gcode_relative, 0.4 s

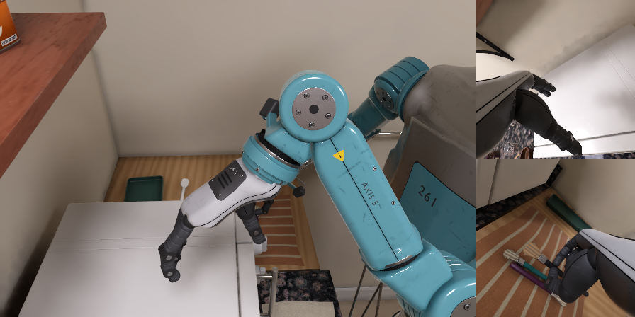R 322 -361 957, 1 1 -100, 91 -42 0, 0, tips 18 35 106, 19 55 108, 7 45 65. L 549 -4 1317, 0 0 -100, -100 0 0, 96, tips 15 12 123, 21 -106 124, 4 -106 125. Base. Camera 652 301 1704, -32 -73 -60, -92 40 0

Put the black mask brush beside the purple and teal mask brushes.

T1 G91 G1 X-12.7 Y26.3 Z-21.8 A-0.3 B-0.3 C2.7 S0.0
